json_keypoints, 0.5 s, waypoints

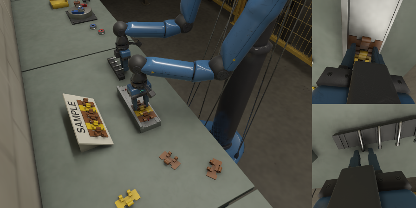R 458 -273 33, 0 0 -100, 10 -99 0, 24. L 472 51 48, 0 1 -100, -99 -10 0, 43. Base. Camera 667 756 797, -25 -65 -71, -94 35 0
{"right": {"points": [457.9, -272.8, 152.6, 455.4, -251.2, 32.6, 459.9, -294.6, 32.6]}, "left": {"points": [472.4, 50.0, 168.3, 441.1, 47.7, 48.3, 503.3, 54.1, 48.3]}, "base": [0.0, 0.0, 0.000]}

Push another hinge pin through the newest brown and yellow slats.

{"right": {"points": [458.0, -272.7, 152.6, 456.7, -262.9, 32.6, 458.7, -282.8, 32.6]}, "left": {"points": [472.2, 49.0, 168.0, 432.7, 46.7, 47.9, 512.0, 55.0, 48.1]}}
